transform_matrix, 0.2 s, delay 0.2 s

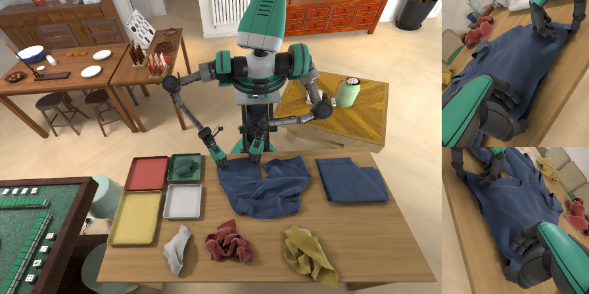R 395 -251 16, 1 0 -100, 76 65 1, 30, tips 15 25 124, 21 69 125, 4 69 125, -13 68 122, -28 69 109. L 375 -57 16, 1 0 -100, -90 43 -1, 29, tips 15 -25 124, 21 -70 126, 4 -68 125, -12 -68 122, -28 -71 109. Base. Camera 1128 -149 1108, -61 -8 -79, -1 100 -9
right matrix: -0.647 0.763 0.006 0.395 0.763 0.647 0.004 -0.251 -0.001 0.007 -1.000 0.016; gripper: 0.030; thumb: 0.015 0.025 0.124; index: 0.021 0.069 0.125; middle: 0.004 0.069 0.125; ring: -0.013 0.068 0.122; little: -0.028 0.069 0.109
left matrix: -0.426 -0.905 0.006 0.375 -0.905 0.426 -0.003 -0.057 0.000 -0.007 -1.000 0.016; gripper: 0.029; thumb: 0.015 -0.025 0.124; index: 0.021 -0.070 0.126; middle: 0.004 -0.068 0.125; ring: -0.012 -0.068 0.122; little: -0.028 -0.071 0.109
base: 0.000 0.000 0.000

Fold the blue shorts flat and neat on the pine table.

right matrix: -0.646 0.763 0.001 0.396 0.763 0.646 0.001 -0.250 0.000 0.001 -1.000 0.015; gripper: 0.016; thumb: 0.015 0.032 0.125; index: 0.021 0.061 0.126; middle: 0.004 0.062 0.125; ring: -0.013 0.060 0.122; little: -0.028 0.061 0.109
left matrix: -0.425 -0.905 0.004 0.378 -0.905 0.425 -0.001 -0.058 -0.001 -0.004 -1.000 0.015; gripper: 0.016; thumb: 0.015 -0.031 0.124; index: 0.021 -0.061 0.126; middle: 0.004 -0.061 0.125; ring: -0.012 -0.060 0.122; little: -0.028 -0.063 0.109
